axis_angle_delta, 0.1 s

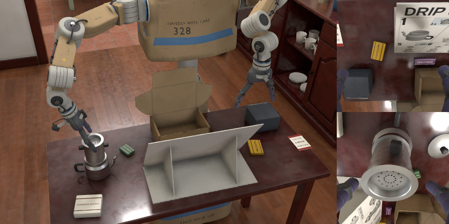R 378 -510 176, -1 38 -93, -100 -3 0, 98, tips 0 -58 146, 0 56 147. L 480 97 299, 0 0 -100, 0 -100 0, 126, tips 0 75 146, 0 -74 147. Base. Camera 1451 -526 1091, -76 23 -61, 28 96 0

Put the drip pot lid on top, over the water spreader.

right position: 0.0 0.1 0.7; gripper: 9.8; thumb: 0.0 0.0 0.0; index: 0.0 0.0 0.0
left position: 0.0 0.0 0.0
base: 0.0 0.0 0.0
